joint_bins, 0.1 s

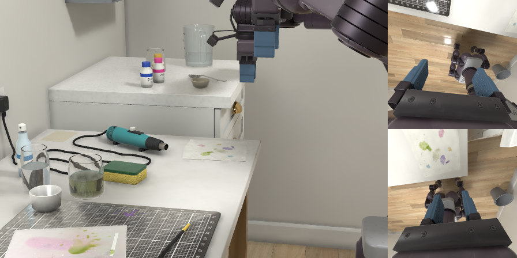R joints 91 63 -58 125 88 -96 80, 554 -133 201, -1 0 -100, 4 -100 0, 40. L joints 70 99 -16 135 -64 102 -117, 468 306 352, 0 0 -100, 0 -100 0, 94. Torso joints 142. Camera 358 1587 556, 19 -94 -28, -98 -20 0

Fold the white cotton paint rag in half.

121 127 124 121 118 134 118 109 128 128 128 128 128 128 128 255 128
